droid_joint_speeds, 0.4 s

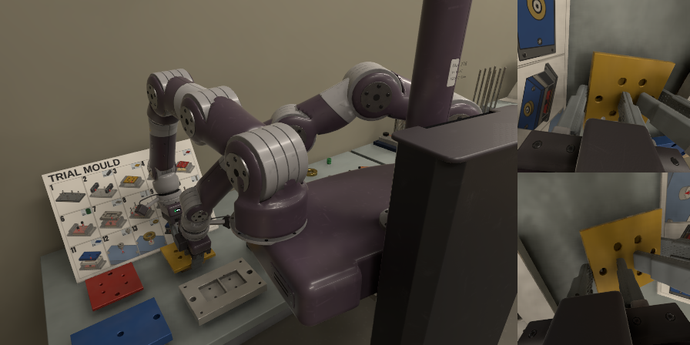R joints -64 66 38 31 -31 36 -11, 370 281 40, 37 6 -93, 92 14 37, 37. L joints 14 74 -3 82 -2 42 -93, 451 294 40, -27 -4 -96, -95 -15 28, 46. Torso joints 862. Base. Camera -378 387 644, 83 -34 -44, -40 -91 -5

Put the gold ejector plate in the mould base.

[0.02, -0.30, 0.29, 0.17, -0.13, -0.14, 0.14, 0.62, -0.10, -0.08, 0.04, 0.10, 0.04, -0.06, 0.06, 0.52, 0.000, 0.000, 0.000, 0.000]
